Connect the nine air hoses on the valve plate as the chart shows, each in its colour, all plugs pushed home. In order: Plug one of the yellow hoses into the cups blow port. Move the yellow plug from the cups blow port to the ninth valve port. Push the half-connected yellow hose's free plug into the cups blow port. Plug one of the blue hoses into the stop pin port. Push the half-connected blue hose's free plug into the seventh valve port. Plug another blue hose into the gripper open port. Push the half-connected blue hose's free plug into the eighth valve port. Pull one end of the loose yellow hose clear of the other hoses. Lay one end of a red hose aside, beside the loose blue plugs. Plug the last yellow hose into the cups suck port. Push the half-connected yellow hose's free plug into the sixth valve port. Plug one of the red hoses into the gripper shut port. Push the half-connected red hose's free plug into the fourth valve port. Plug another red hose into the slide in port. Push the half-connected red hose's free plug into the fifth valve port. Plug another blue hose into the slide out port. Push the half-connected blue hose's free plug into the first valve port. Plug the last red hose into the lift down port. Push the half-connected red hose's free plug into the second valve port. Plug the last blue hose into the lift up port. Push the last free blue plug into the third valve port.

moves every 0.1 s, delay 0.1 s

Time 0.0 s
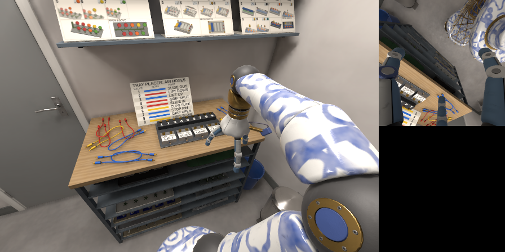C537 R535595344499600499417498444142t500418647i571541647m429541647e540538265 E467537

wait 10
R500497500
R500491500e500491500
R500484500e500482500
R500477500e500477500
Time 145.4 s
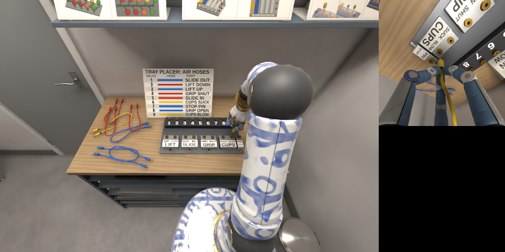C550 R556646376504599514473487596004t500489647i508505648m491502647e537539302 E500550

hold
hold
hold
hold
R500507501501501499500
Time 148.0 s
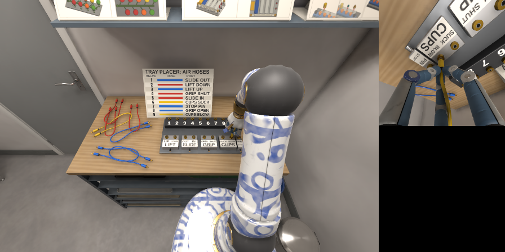C550 R556656376506599516473486595004t500489647i508505648m491502647e536542307 E500550

R500506499e498503503
R500498500e500499499
hold
hold
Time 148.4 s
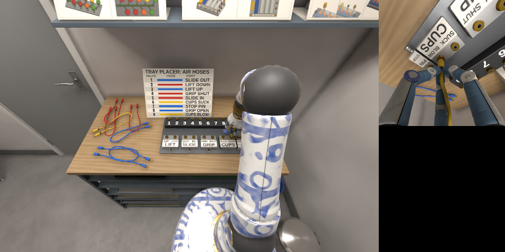C550 R556656376506599516473487595004t500489647i508505648m491502647e536542307 E500550

Rt500503500i498499498m502502499
Rt500504500
Rt500505500
Rt500505499i496497497
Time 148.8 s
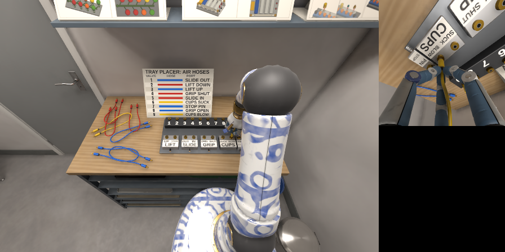C550 R556656376506599516473487595004t500491647i509507648m491504648e536542307 E500550

Rt500504498i495494496
Rt500503497i493491495
R500502500t500501497i494490495
R500506500t500499497i495489495
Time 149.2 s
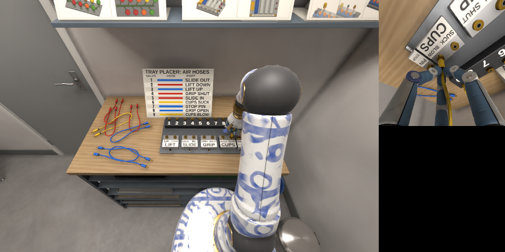C550 R556656376506599516473487595004t500490647i508506647m490504647e536542308 E500550

R500508499t500500497i495489495
R500509499t500502498i496490496m504501499
R500508499t500505499i497492498m505501499
R500508499t500506501i497494500m506501499
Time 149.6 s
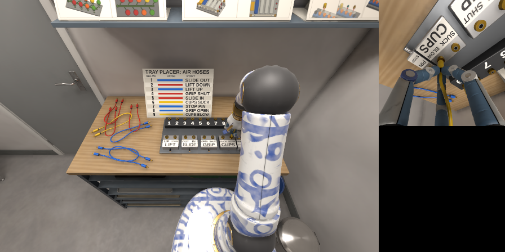C550 R556658376506599516473486595004t500488645i508503646m492505647e536543309 E500550

R500508499i497495500m507500498
hold
hold
hold
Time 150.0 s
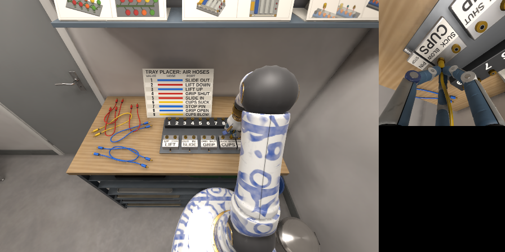C550 R556659376506599516473486595004t500490647i508505648m493507648e536543309 E500550

R500502499t500499500i502500499m497498499
R500500498t500492499i508503498m491501498
R500500498t500486499i513506498m486503498
Ri512506499m486505498
R500499500t500495500i506504500m494504500
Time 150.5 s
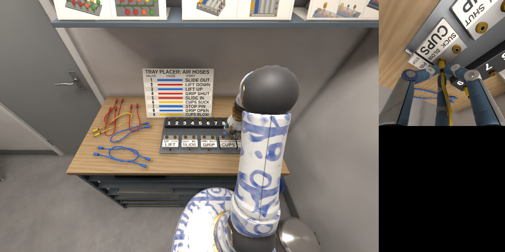C550 R556659375506599516473487595021t500481646i516508646m484508646e536542308 E500550

Ri501501501m499502501
R500498500i498500501m502500501
R500487501
R501474502t500501500
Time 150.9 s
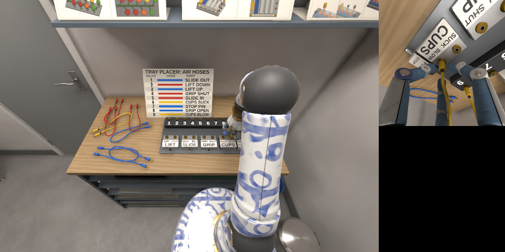C550 R556658375506599515473487595028t500478646i519511647m481511647e536542307 E500550

R501467502m501500500
R500468500
R500474500
R500481500
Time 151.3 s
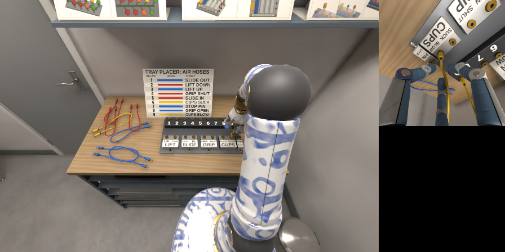C550 R556645375506599516473486595026t500479646i518511647m481511647e536538300 E500550

R500489500
R500496500500499500500
hold
hold
